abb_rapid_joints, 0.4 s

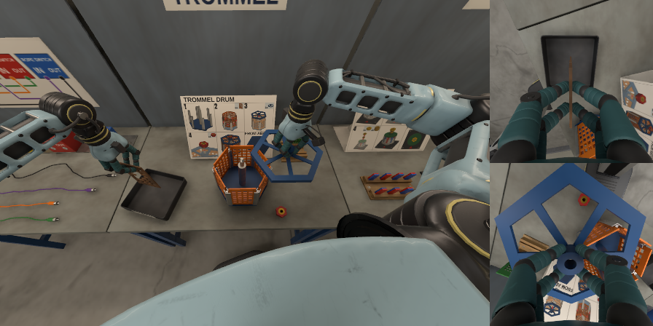R joints 84 72 -81 126 90 -93 -48, 385 -262 283, 0 0 -100, -20 98 0, 12, tips 19 -15 130, 19 13 130, -19 12 130, -19 -15 130. L joints 84 48 -87 90 -94 88 8, 520 239 241, 0 0 -100, 83 -56 0, 0, tips 19 6 131, 19 -8 130, -19 -8 130, -19 6 130. Torso joints 826. Base. Camera 121 -24 694, 52 -18 -83, -33 -94 0
T_ROB_R: MoveAbsJ [83.9,72.4,-81.3,126.4,89.9,-93.5,-47.6], vmax, fine, tool0;
T_ROB_R: g_MoveTo 12.2;
T_ROB_R: Set_thumb [19.3,-15.2,129.6];
T_ROB_R: Set_index [18.6,13.2,130.1];
T_ROB_R: Set_middle [-18.6,12.3,129.8];
T_ROB_R: Set_ring [-18.6,-14.6,130.4];
T_ROB_L: MoveAbsJ [83.8,48.3,-87.1,90.3,-94.2,88.2,8.0], vmax, fine, tool0;
T_ROB_L: g_MoveTo 0.0;
T_ROB_L: Set_thumb [18.6,6.0,131.0];
T_ROB_L: Set_index [18.6,-8.2,130.5];
T_ROB_L: Set_middle [-18.6,-7.9,130.2];
T_ROB_L: Set_ring [-18.6,6.3,130.2];
Set_torso [825.9];
Set_base [0.0,0.0,0.0];

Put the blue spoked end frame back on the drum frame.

T_ROB_R: MoveAbsJ [83.8,60.1,-81.1,121.9,88.9,-94.5,-40.0], vmax, fine, tool0;
T_ROB_R: g_MoveTo 0.0;
T_ROB_R: Set_thumb [18.2,5.7,119.6];
T_ROB_R: Set_index [19.6,-21.8,106.2];
T_ROB_R: Set_middle [-17.6,-18.6,110.8];
T_ROB_R: Set_ring [-17.6,19.3,108.5];
T_ROB_L: MoveAbsJ [83.8,48.4,-87.1,90.4,-94.1,88.2,8.0], vmax, fine, tool0;
T_ROB_L: Set_thumb [18.6,-7.9,124.2];
T_ROB_L: Set_index [18.6,16.5,115.6];
T_ROB_L: Set_middle [-18.6,14.9,116.4];
T_ROB_L: Set_ring [-18.6,-14.6,118.3];
Set_base [0.1,0.0,0.0];
